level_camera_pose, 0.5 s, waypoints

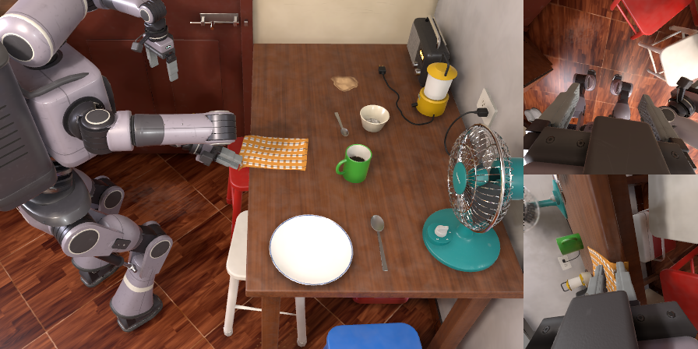R -80 1150 1084, 89 42 -15, -42 91 6, 19. L -318 961 1317, 0 100 0, 70 0 -71, 94. Camera 1166, 0 75 67, 100 0 0
R480787521589542485458591506019 L421740579500600500570500429094

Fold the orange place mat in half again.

R470785528589542485458591507054 L420740579
